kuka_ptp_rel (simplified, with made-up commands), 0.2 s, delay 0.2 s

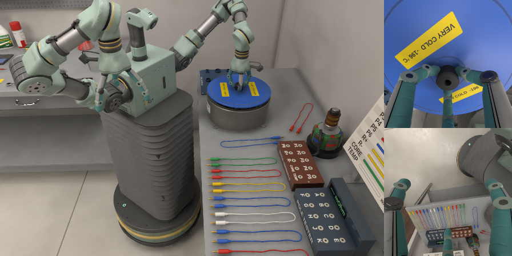R joints 166 50 -118 97 -112 162 66, 290 -318 1233, 0 0 -100, 0 100 0, 142, tips 0 -82 147, 71 41 147, -71 41 147. L joints -25 132 37 124 -81 87 -28, 362 279 1003, 0 0 -100, 59 -81 0, 33, tips 0 24 146, 22 -12 146, -21 -12 145. Torso joints 253. Base. Camera 943 -768 1707, -50 60 -63, 78 62 -2

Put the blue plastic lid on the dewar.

L: PTP_REL {A1 -0.07, A2 -0.17, A3 -0.03, A4 0.90, A5 -0.66, A6 -0.89, A7 0.76}
L: GRIP(17.7)
